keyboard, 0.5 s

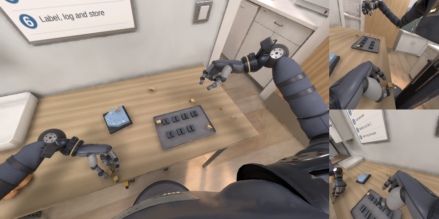R 161 352 374, -62 63 -46, -60 -1 80, 11, tips 15 28 124, 15 66 126, 7 44 74, -10 40 66, -21 39 60. L -197 521 93, 43 63 -65, -84 0 -55, 13, tips 15 -27 125, 15 -66 125, 6 -44 75, -10 -40 66, -22 -39 59. Base. Camera 552, 0 81 58, 100 0 0

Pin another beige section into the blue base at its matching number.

R> x1 L> d7 f11 s10
